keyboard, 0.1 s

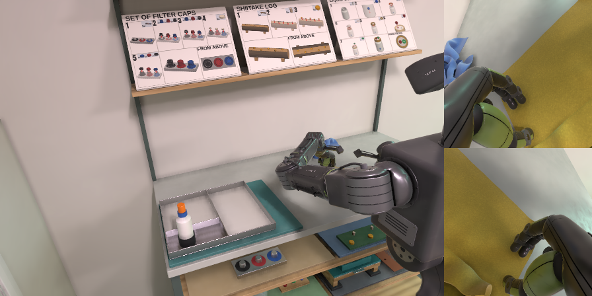R 596 681 1022, -1 100 -2, 45 2 89, 33, tips 15 23 124, 23 71 125, 7 72 125, -10 40 66, -21 39 59. L 428 681 1148, -1 100 -2, -71 -2 -70, 34, tips 15 -22 125, 24 -71 125, 6 -72 125, -10 -40 66, -22 -39 59. Base. Camera 699, -4 41 91, 100 9 0

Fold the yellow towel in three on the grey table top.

R> f1 x1 L> f1
